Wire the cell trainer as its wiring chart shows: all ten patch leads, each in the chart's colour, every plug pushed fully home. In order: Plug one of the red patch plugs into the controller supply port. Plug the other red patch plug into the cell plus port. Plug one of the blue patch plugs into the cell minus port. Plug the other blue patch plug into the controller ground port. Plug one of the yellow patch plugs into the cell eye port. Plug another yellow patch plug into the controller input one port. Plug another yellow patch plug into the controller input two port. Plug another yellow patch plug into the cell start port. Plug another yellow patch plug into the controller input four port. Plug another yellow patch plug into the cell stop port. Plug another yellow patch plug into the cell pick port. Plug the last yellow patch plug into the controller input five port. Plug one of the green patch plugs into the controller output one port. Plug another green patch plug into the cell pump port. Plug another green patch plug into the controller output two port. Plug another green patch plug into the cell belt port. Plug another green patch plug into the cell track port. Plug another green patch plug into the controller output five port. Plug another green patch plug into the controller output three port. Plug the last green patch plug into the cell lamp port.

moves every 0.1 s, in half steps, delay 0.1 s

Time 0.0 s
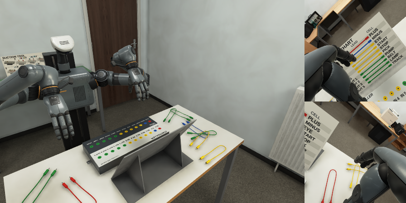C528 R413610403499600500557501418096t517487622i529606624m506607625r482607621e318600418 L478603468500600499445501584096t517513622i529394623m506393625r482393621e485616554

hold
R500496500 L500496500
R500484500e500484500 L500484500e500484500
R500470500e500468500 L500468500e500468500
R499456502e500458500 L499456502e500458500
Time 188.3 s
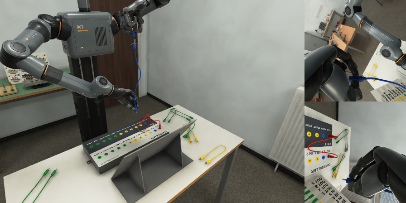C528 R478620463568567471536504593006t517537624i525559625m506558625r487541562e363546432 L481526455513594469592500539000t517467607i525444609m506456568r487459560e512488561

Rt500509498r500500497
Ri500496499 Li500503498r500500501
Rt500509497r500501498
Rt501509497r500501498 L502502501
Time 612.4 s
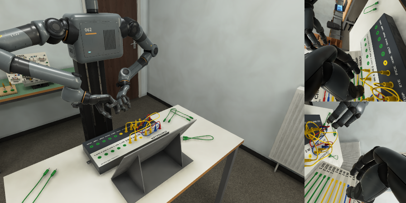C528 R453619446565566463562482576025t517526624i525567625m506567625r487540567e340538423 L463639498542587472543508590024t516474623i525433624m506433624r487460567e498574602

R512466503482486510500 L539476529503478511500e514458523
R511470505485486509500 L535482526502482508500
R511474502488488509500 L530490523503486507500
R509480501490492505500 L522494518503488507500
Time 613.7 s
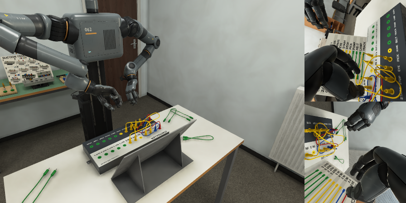C528 R456610446564566461552501586025t517526624i525567625m506567625r487540567e357516414 L474634506537591483524509597026t517475624i525431625m506434624r487460567e501561610

Lt501533497i503472498m500518460
Lt501524496i502480496m500508467
Lt500513497m500502484
Lt500505499m500501494
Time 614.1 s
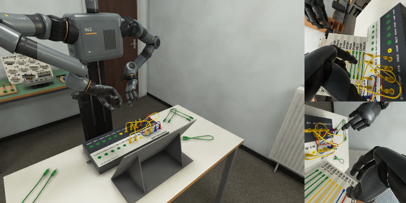C528 R456610447564566461552501586025t517526624i525567625m506567625r487540567e357516414 L474634506537591483524509597059t517505624i528402626m506456587r487460567e501561610

Li500498500m500500497
hold
hold
L517500510502492504500t500497501i500505502
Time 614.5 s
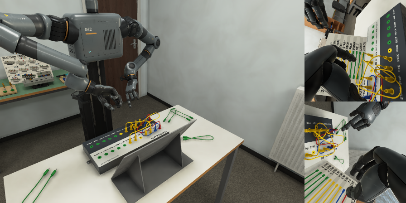C528 R456610447564566461552501586025t517526624i525567625m506567625r487540567e357516414 L474634506537591483524509597071t517513622i529394623m506456576r487460567e501561610

L534500521502482508500i500503501
L547502527503476511500t500489503i499510503m500500498r500500498
L556504532506472513500t500497501i500503500m500500499r500500499
L556506535505468515500t500495501i500505500r500500501
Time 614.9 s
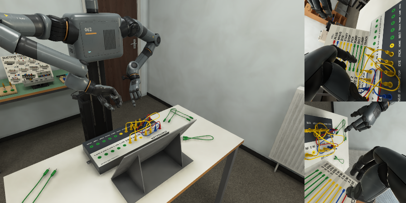C528 R456610446564566461552501586025t517526624i525567625m506567625r487540567e357516414 L480634510534593488512508599065t517509623i529399625m506456575r487460567e503556612

L555506534503468514500t500494500i500507499m500500501r500500501e515458507
L553508532504468512500t500490497i500506498
L550510529503468511500t500490495
L548518529502466508500t500490489i500505492
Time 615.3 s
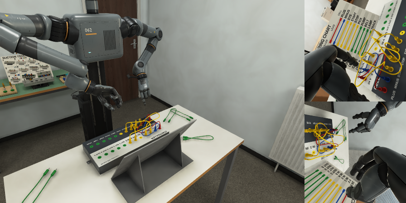C528 R456610447564566461552501586025t517526624i525567625m506567625r487540567e357516414 L491635517525597498488505599050t517500624i527410626m506456575r487460567e506547613

L545524530502466508500t500493490i500506491
L542526528501468510500i500509485
L543528526501466510500t500494493i500505491
L542530523500466507500i500504494
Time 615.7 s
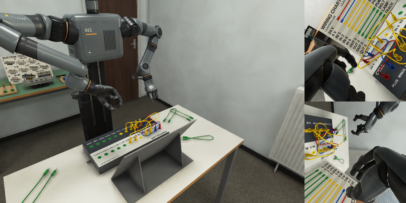C528 R456610447564566461552501586025t517526624i525567625m506567625r487540567e357516414 L501640524516599504463502593035t517489613i527419615m506456575r487460567e504544615

L537532523499466506500t500493496i500506498e486516503
L535534524499466506500t500490499i499510499
L534536521497466505500t500497499i500504499m500500499r500500499
L532540520497466505500i500501500m500499500r500501500
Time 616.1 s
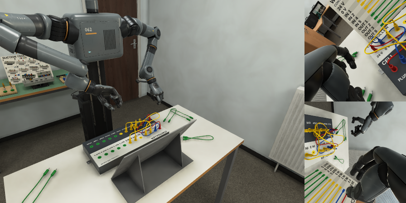C528 R456609446564566461552501586025t517526624i525567625m506567625r487540567e357515414 L509647528509599507440499580023t517481608i526427609m506456575r487460567e501547616

L532542520498466503500t500499500i500503500m500500501r500500501
L531544519498466503500m500500501r500500501
L527546517496466502500t500497500
L525548517496466502500t500497499i500503499m500500499r500500499
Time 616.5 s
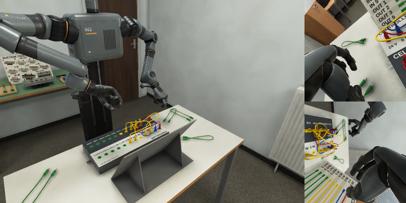C528 R456610447564566461552501586025t517526624i525567625m506567625r487540567e357516414 L515655532504600507424499565019t517479607i526430609m506456575r487460567e496555616

L522550518494466501500t500491498i499508497m500501497r500500497e473544490
L521552515494466501500t500501500i500501500m500500499r500500499
L521552515496466500500t500501501i500497501m500500501r500500501
L519548512496470500500
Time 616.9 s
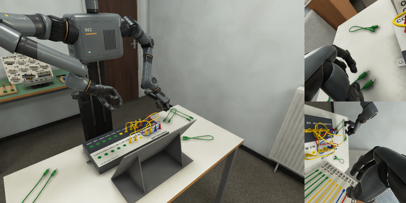C528 R456610447564566461552501586025t517526624i525567625m506567625r487540567e357516414 L521667536500600503408499540009t517473606i525437607m506457573r487460565e489565614

L514544508496476500500m500500501
L509536508498482499500
L506526506498486499500
L503514502
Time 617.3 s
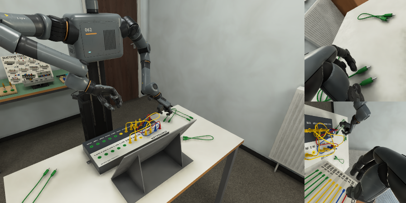C528 R456610446564566461552501586025t517526624i525567625m506567625r487540567e357516414 L524677538500600500402500522015t517475608i526432608m506456575r487460567e483574611

L500504500
L500500500500500500500
hold
L503500499t500498500i500502500
L512508496500498500500t500496499i500503499m500500499r500500499
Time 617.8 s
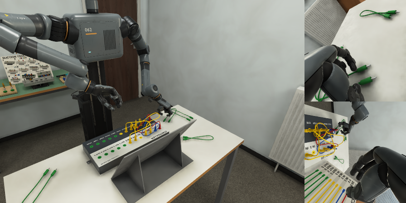C528 R456610447564566461552501586025t517526624i525567625m506567625r487540567e357516414 L524679538500600499402500519015t517475608i526432608m506456575r487460567e482575610

L522514490500496500500t500498500i500501500m500499500r500500499e513512482
L529518487500494500500t500497499i500503499m500500499
L532518487498494499500t501493498i500507498m500500497r500500497
L527516486498496499500t500500499i500501500m500501500r500500501
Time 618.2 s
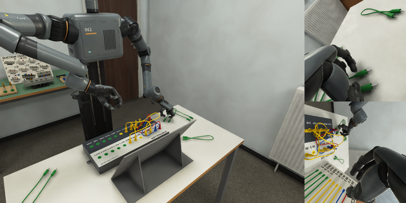C528 R456610447564566461552501586025t517526624i525567625m506567625r487540567e357516414 L530682535500600499401500515010t517472607i526435608m506456574r487460566e484578606

L525516490500496500500t499503501i500498502m500500501
L519518493r500500502
L514520497t500502501i500498501
L512516500
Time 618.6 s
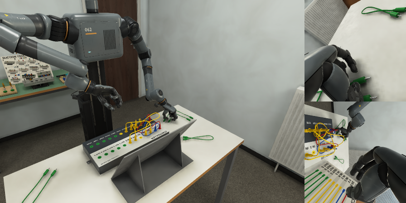C528 R456610447564566461552501586025t517526624i525567625m506567625r487540567e357516414 L534686533500600499401500513011t517473607i526435609m506456575r487460567e486582602

L513510498
L511508497
L512508500
L512508500
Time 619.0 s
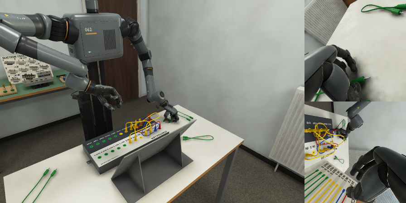C528 R456610447564566461552501586025t517526624i525567625m506567625r487540567e357516414 L537689533500600499401500513011t517473607i526434609m506456575r487460567e486583600

L512508500
L508506498
L507504500
hold
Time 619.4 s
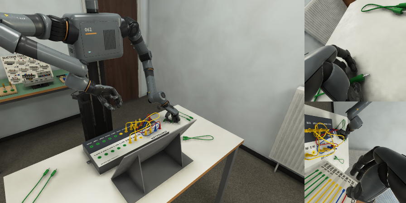C528 R456610447564566461552501586025t517526624i525567625m506567625r487540567e357516414 L539690533500600499401500513011t517473607i526435608m506456575r487460567e487584598

Lt500501501
L502504501i500498501
hold
Lt500498501i500502501
Lt500495501i500504501
Lt500495500i500504500
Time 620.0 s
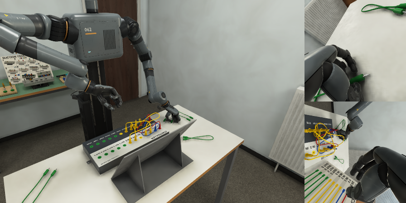C528 R456610447564566461552501586025t517526624i525567625m506567625r487540567e357516414 L540690533500600499401501513010t517472607i526436609m506456575r487460567e487584598

Li500505500
Li500505500
R502498501
Lt500499501i500504501
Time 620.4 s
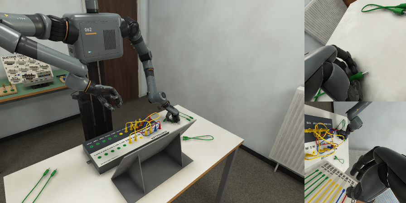C528 R456610446564566461552501586025t517526624i525567625m506567625r487540567e357516414 L540690533500600499401501513002t518468607i525442608m506456575r487460567e487584598

Lt500502500i500500501
Lt500499499i500501499m500500499r500500499
Lt500498499i500502498m500500497r500500497
Lt500496499i500503499
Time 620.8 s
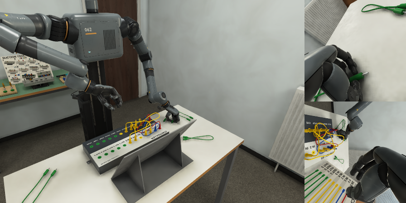C528 R456609447564566461552501586025t517526624i525567625m506567625r487540567e357515414 L540690533500600499401501513003t517469607i525443608m506456574r487460567e487584598

R500500500 Lm500500497r500500497
Lm500500497r500500497
Li500503499m500500497r500500497
L499502502m500500497r500500497
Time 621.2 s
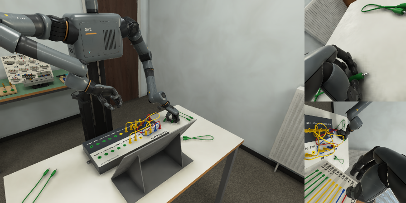C528 R456609447564566461552501586025t517526624i525567625m506567625r487540567e357515414 L540690533500600499401501513001t517467607i525444608m506456570r487460562e487584598

hold
L499500502m500500497r500499498
hold
L499498502
L499496502t501497499i500503499r500499499
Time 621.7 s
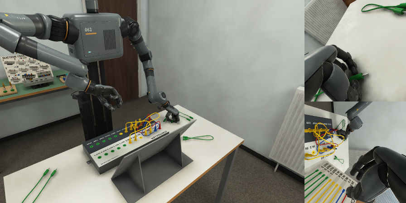C528 R456609447564566461552501586025t517526624i525567625m506567625r487540567e357515414 L540690533500600499401500513001t517467607i525444608m506456566r487459559e487584598

L500494500
L500492500
L500486500
L500482500e507488511
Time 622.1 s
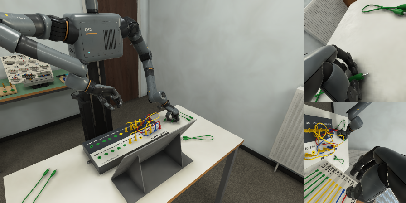C528 R456609447564566461552501586025t517526624i525567625m506567625r487540567e357515414 L540689533500600499401500513001t517467607i525444608m506456566r487458558e487584599

L500480500
L498480499
L500488500
L500496500
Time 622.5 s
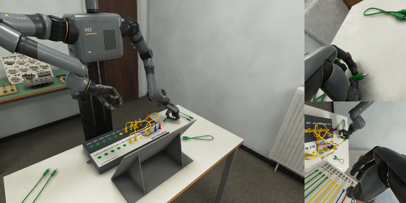C528 R456609447564566461552501586025t517526624i525567625m506567625r487540567e357515414 L539684533500600499401500513001t517467607i525444608m506456566r487458558e488581601

hold
hold
L504490505493502500500
L505478510487506502500
